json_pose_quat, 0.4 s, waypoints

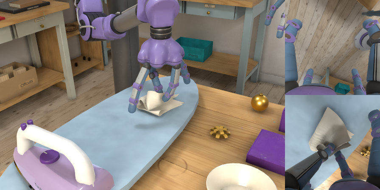R 642 -344 100, 1 0 -100, 100 6 1, 0, tips 0 -5 182, 121 0 175, 0 14 182, -121 0 174. L 736 258 194, 0 0 -100, 0 -100 0, 195, tips 0 110 179, 110 0 179, 0 -110 179, -110 0 179. Camera 1244 -911 551, -68 55 -48, 65 76 -4
{"right": {"position": [0.642, -0.344, 0.100], "rotation": [0.003, 0.685, 0.729, 0.002], "gripper": 0.000, "thumb": [0.000, -0.005, 0.182], "index": [0.121, 0.000, 0.175], "middle": [0.000, 0.014, 0.182], "ring": [-0.121, 0.000, 0.174]}, "left": {"position": [0.736, 0.258, 0.194], "rotation": [0.000, 1.000, 0.000, 0.000], "gripper": 0.195, "thumb": [0.000, 0.110, 0.179], "index": [0.110, 0.000, 0.179], "middle": [0.000, -0.110, 0.179], "ring": [-0.110, 0.000, 0.179]}}

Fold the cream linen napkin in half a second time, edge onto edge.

{"right": {"position": [0.646, -0.343, 0.087], "rotation": [-0.033, 0.605, 0.794, -0.049], "thumb": [0.000, 0.005, 0.177], "index": [0.120, 0.000, 0.175], "middle": [0.000, -0.001, 0.175]}}
